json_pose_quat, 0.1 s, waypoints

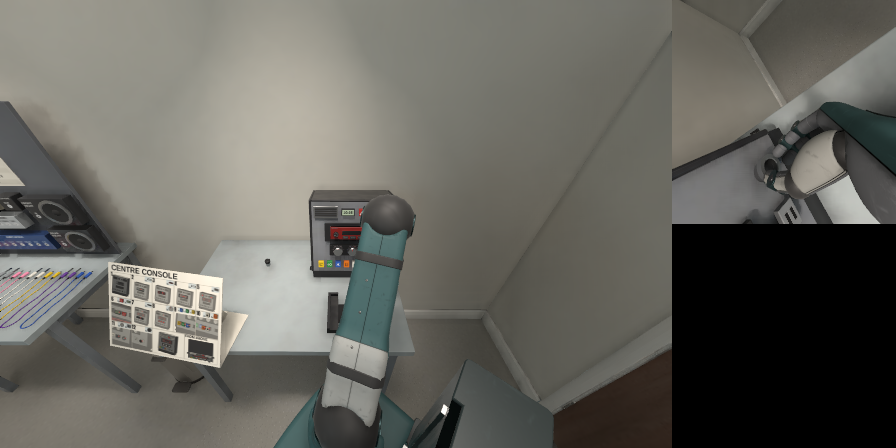R 272 -532 100, 65 -72 -24, -45 -11 -89, 18, tips 16 31 124, 21 63 125, 4 65 125. Base. Head -50 36. Camera -4 106 808, 52 -62 -58, -77 -64 0
{"arm": {"position": [0.272, -0.532, 0.100], "rotation": [0.096, -0.427, 0.660, -0.611], "gripper": 0.018, "thumb": [0.016, 0.031, 0.124], "index": [0.021, 0.063, 0.125], "middle": [0.004, 0.065, 0.125]}, "base": [0.000, 0.000, 0.000], "head": [-0.872, 0.622]}

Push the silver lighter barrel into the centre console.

{"arm": {"position": [0.282, -0.544, 0.096], "rotation": [0.097, -0.428, 0.662, -0.608], "gripper": 0.009, "thumb": [0.015, 0.036, 0.123], "index": [0.021, 0.058, 0.124], "middle": [0.004, 0.059, 0.124]}, "head": [-0.874, 0.622]}
